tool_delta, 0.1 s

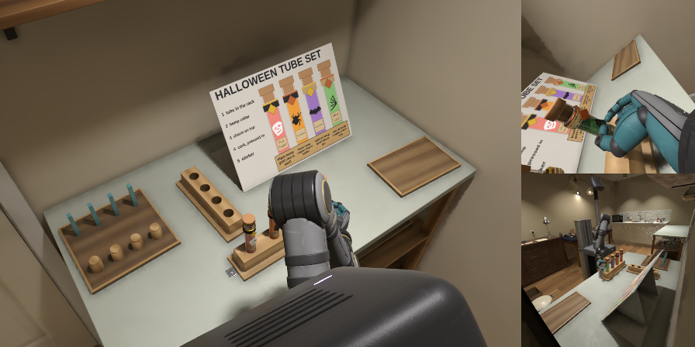R 157 866 690, -56 7 82, 78 37 50, 3, tips 15 26 91, 16 47 92, 5 37 57. Base. Camera 960, 0 74 67, 100 0 0

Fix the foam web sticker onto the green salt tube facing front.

R499500502500500500497t500503499i501497498m500500500 B500500500
